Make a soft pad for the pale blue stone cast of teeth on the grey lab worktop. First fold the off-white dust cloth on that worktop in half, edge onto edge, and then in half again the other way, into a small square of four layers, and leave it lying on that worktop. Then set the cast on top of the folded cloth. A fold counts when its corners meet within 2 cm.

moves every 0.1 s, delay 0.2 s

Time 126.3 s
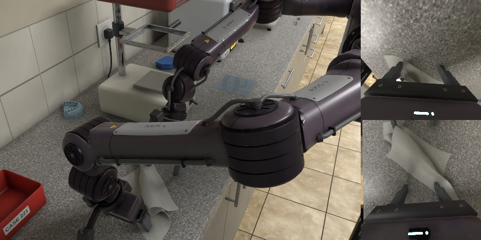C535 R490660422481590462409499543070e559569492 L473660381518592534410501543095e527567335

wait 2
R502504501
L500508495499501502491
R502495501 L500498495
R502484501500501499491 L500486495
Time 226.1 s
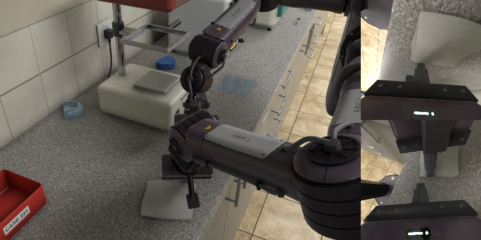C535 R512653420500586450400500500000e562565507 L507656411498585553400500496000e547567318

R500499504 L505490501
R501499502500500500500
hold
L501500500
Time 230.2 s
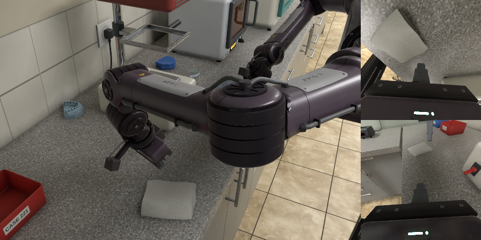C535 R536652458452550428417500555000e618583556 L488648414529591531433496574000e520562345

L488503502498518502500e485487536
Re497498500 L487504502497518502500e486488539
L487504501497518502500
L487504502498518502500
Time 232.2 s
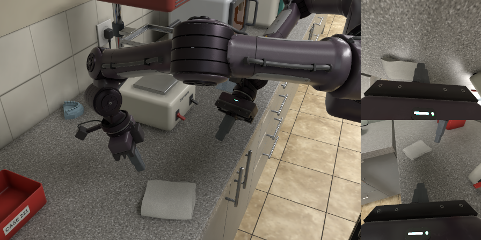C535 R526651442451562439424502564000e594585545 L479653415534594500501500600000e511555373

R476495460508508493500 L515500500500503499500
R478497461508508493500 L513501500
R480499464507508494500 L512502499500501499500
R483503469506506495500 L511503499
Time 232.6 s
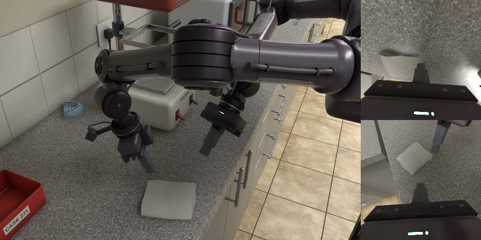C535 R515650423452575454432502574000e572585522 L486653415536593499505500600000e511555370

R486507474504504496500 L509503501500501500500
R489508478503504497500 L507504501
R492508483503503497500 L507504501
R496504491
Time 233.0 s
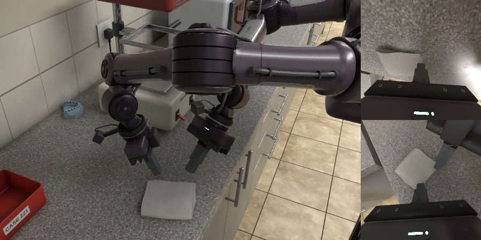C535 R507652410454582465439500579000e563585503 L489655414537593498506499600000e512556369

R500501498
hold
hold
hold
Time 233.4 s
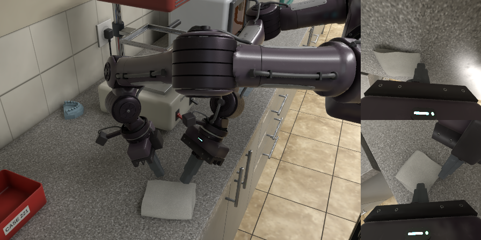C535 R505654406455583467441500581000e562585499 L490656414537593498507499600000e512556368

hold
R500503499 L501502500
R500507499 L500505501
R500509499 L499506501499500500500
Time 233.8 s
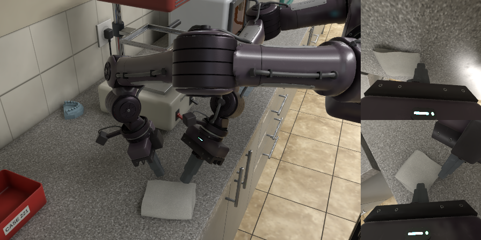C535 R505654406455583467441500581000e562585498 L490656414537593498507499600000e512556369

R500508499499500501500 L500505502
L501503502
R501500500
hold
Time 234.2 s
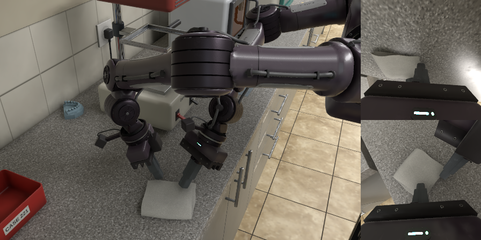C535 R504658405455583467441500581000e563587498 L489659415537593497506500600000e511558371

hold
L501499500
R501501501 L501500500
R501503501 L502501500
R502504501 L502502500
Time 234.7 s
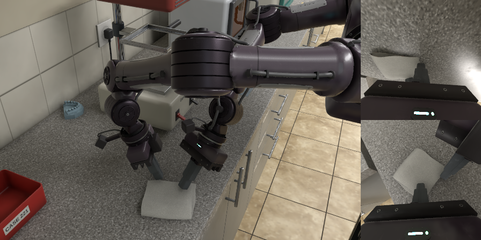C535 R504658405455583467441500581000e563587498 L489659415537593497506500600000e511558371

R502504501 L502503500
L501503500
L501504500
hold
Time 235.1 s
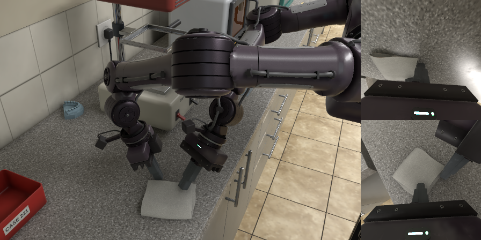C535 R504659405454582466441500581000e563587498 L489660415537593497506500600000e511558371

hold
R503504501
R504503500
R506503500
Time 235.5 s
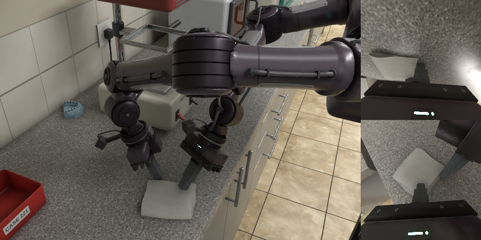C535 R504659405454582466441500581000e563587498 L489660415537593497506501600000e511558371

R507503500
R508502500
R508502500
R506503501
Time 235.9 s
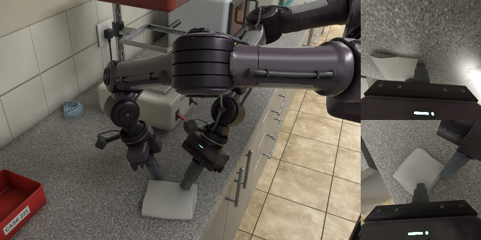C535 R505659405454582467441500581000e563587498 L489660415537593497506501600000e511558372

hold
hold
R503492501501500499500
R503482502501500498500 L501502500
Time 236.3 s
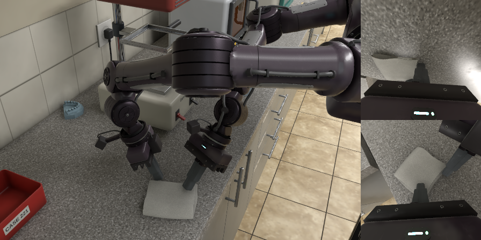C535 R507659405454582466441500581000e563587499 L489660415537593497506501600000e511558372

R501474508 L500493501
R500474516 L497483502501499500500
R500474523 L485477507
R501475526 L474477511
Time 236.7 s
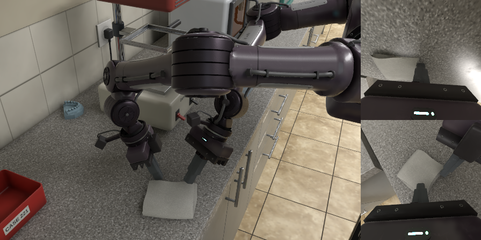C535 R507651408455583467441500581000e563583502 L489658415537593497506500600000e511557371

R500480524 L473482512e498495541
R500486518 L478487509e500494537
R500492508 L488491504
hold
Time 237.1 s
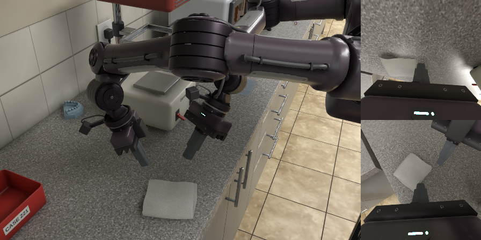C535 R506642418455583467441500581000e565579511 L478650419538593498506500600000e511554384

R502500499 L502500498
hold
hold
hold
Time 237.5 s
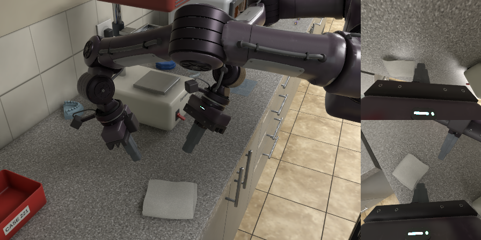C535 R506640418455583467441500581000e565579511 L475648419538593498506499600000e511553386

R502499501
L503499501
L504499501
hold
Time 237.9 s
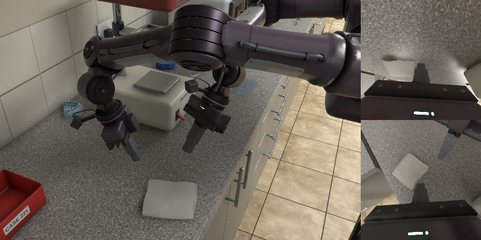C535 R506640419455583467441500581000e565579511 L475648420538593498506500600000e511553386

hold
hold
R505494505503495500500 L499495502502503503540
R509488510505490501500 L496490505504505507540
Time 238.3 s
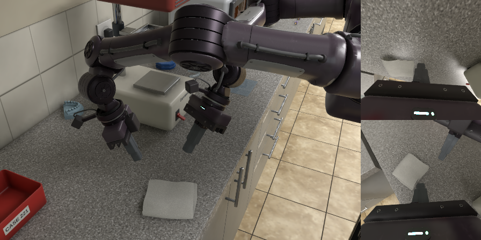C535 R506640419455583467441500581000e565579511 L476648420538593498506500600000e511553386

R512483513506487502500 L494485506506506510540
R514482514507485502500 L493482507507507511540
R514481515508485502500 L491481508508507512540
R514481516508484502500 L490482508508508512540
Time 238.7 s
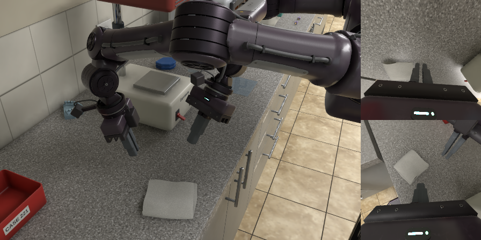C535 R510634424460585467427492568000e566572516 L473643423525597503515493599022e512548377

R514480516508484502500 L490482508508508512540
R514480516507484502500 L490482509508508512538
R514481516507484502500 L491481509508508512500
R515481516508484502500 L491481509508508512500e504502482
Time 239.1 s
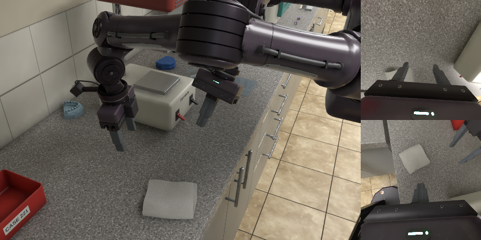C535 R516626431465588468413482547000e568565521 L467635426508599513529485594079e515544367

R515480516508484502500 L490482509508507512500
R515481516508485502500e509477510 L490482509508507511500
R515482517508485502500e512468510 L489482510508508512500
R516481518508484502500e515464510 L489482511508508512500
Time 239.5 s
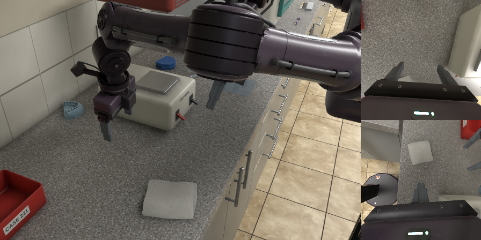C535 R522617438469590471406475522000e571556526 L462627430493597525543480588089e517544358

R517481519507484502500e517471512 L488482513508508512500
R518482520507484502500e518474511 L487482515508508512500
R519483521508484502500e520473510 L486483516507507512500
R520483522508484502500e521478510 L485484518508508512500
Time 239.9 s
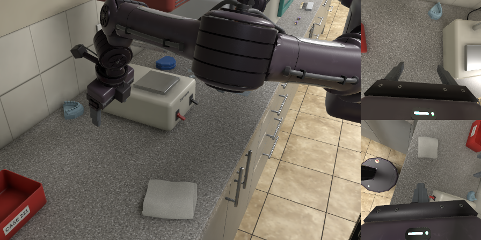C535 R529609446472593474405470496000e579542531 L456620436479590538557479579089e519544352

R520483523508485502500 L483485520508508512500
R520483524508485502500e524482512 L481484522508508512500
R521484524508484502500e528478511 L480484525508508512500
R522484524508484502500e528483512 L479484526508507512500
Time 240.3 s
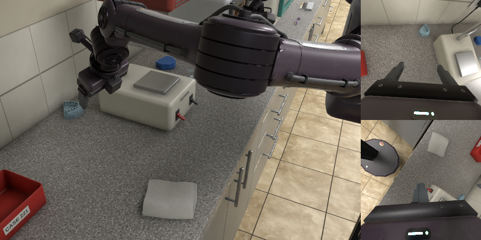C535 R537602456475594479410469469000e589533536 L448613444470580551570482569089e519546352

R522484525508484502500e528487510 L480485527508507512500
R522484524508484502500e532484508 L480485527508508512500
R522484524507485502500e532487508 L479485526508508512500
R522483524507485502500e533489507 L479484526508508512500
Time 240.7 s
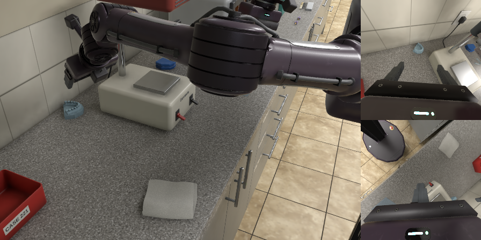C535 R546595467476596485422471445000e603525540 L438607456463567564580488559089e517548357

R522484524508484502500e535488504 L480485526508507512500
R521484523508485502500e532492504 L481486525508507511500
R517487518506488501500e526494502 L486488520506506509500
R512491513504491501500e521494499 L490492514504504507500
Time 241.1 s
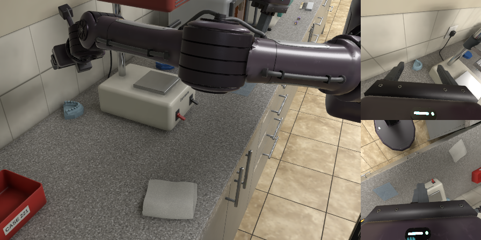C535 R555588477475596490438476425000e619521543 L428601467461552576588496548089e513551364

R507496506e511496498 L495495507503502504500
R503498501501499500500
hold
hold
